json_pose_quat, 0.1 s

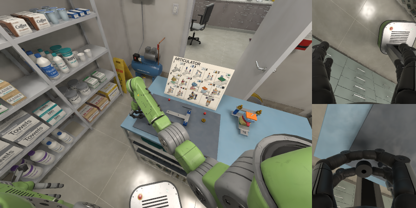R 545 12 59, -4 0 -100, -2 -100 0, 0, tips 18 -6 129, 18 3 129, -18 20 130, -18 -22 129. L 202 463 86, 0 0 -100, 0 -100 0, 126, tips 18 74 147, 18 -74 147, -18 -74 147, -18 74 147. Base. Head -10 50. Camera 108 -12 692, 63 -11 -77, -17 -98 0
{"right": {"position": [0.545, 0.012, 0.059], "rotation": [0.001, -1.000, 0.012, 0.018], "gripper": 0.000, "thumb": [0.018, -0.006, 0.129], "index": [0.018, 0.003, 0.129], "middle": [-0.018, 0.020, 0.130], "ring": [-0.018, -0.022, 0.129]}, "left": {"position": [0.202, 0.463, 0.086], "rotation": [0.001, 1.000, 0.000, -0.001], "gripper": 0.126, "thumb": [0.018, 0.074, 0.147], "index": [0.018, -0.074, 0.147], "middle": [-0.018, -0.074, 0.147], "ring": [-0.018, 0.074, 0.147]}, "base": [0.000, 0.000, 0.000], "head": [-0.174, 0.877]}

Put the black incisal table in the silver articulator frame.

{"right": {"position": [0.545, 0.013, 0.070], "thumb": [0.018, 0.010, 0.117], "index": [0.018, -0.021, 0.108], "middle": [-0.018, -0.006, 0.113], "ring": [-0.018, 0.005, 0.113]}, "left": {"rotation": [0.000, 1.000, 0.000, -0.001]}}
